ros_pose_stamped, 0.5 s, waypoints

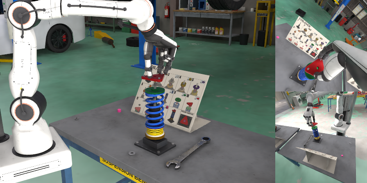R 579 -127 1066, 0 0 -100, 95 33 -1, 66, tips 19 16 177, 35 99 178, 8 109 177, -14 60 80, -31 59 72. Camera -114 -1214 1391, 46 83 -31, 87 -49 -2
pose: {position: {x: 0.5785, y: -0.1271, z: 1.0665}, orientation: {x: -0.580, y: -0.815, z: 0.002, w: 0.002}}
gripper: {position: 0.0661}
thumb: {thumb_x: 0.0193, thumb_y: 0.0164, thumb_z: 0.1767}
index: {index_x: 0.0347, index_y: 0.0991, index_z: 0.1783}
middle: {middle_x: 0.0083, middle_y: 0.1085, middle_z: 0.1775}
ring: {ring_x: -0.0141, ring_y: 0.0602, ring_z: 0.0797}
little: {little_x: -0.0311, little_y: 0.0593, little_z: 0.0724}

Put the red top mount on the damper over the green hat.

pose: {position: {x: 0.5790, y: -0.1266, z: 1.0414}, orientation: {x: -0.580, y: -0.815, z: 0.002, w: 0.002}}
gripper: {position: 0.0513}
thumb: {thumb_x: 0.0231, thumb_y: 0.0421, thumb_z: 0.1736}
index: {index_x: 0.0322, index_y: 0.0853, index_z: 0.1749}
middle: {middle_x: 0.0086, middle_y: 0.0997, middle_z: 0.1755}
ring: {ring_x: -0.0145, ring_y: 0.0601, ring_z: 0.0798}
little: {little_x: -0.0305, little_y: 0.0593, little_z: 0.0725}
